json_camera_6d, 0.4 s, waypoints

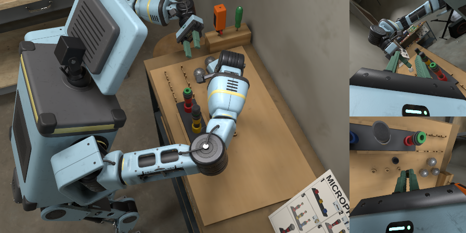R 143 -103 1389, -14 30 95, -53 -83 18, 9. L 64 -237 1382, 9 83 -56, -55 51 66, 41. Base. Camera 1291, -6 -56 -83
{"right": {"position": [0.143, -0.103, 1.389], "rotation": [-0.838, 0.474, -0.269, -0.528, -0.829, 0.185], "gripper": 0.009}, "left": {"position": [0.064, -0.237, 1.382], "rotation": [-0.829, -0.248, -0.502, -0.552, 0.507, 0.661], "gripper": 0.041}, "base": [0.000, 0.000, 0.000]}

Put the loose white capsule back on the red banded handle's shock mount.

{"right": {"position": [0.125, -0.122, 1.360], "rotation": [-0.669, 0.741, -0.056, -0.739, -0.671, -0.057], "gripper": 0.000}, "left": {"position": [0.064, -0.237, 1.382], "rotation": [-0.829, -0.248, -0.502, -0.553, 0.507, 0.662], "gripper": 0.041}, "base": [0.000, 0.000, 0.000]}
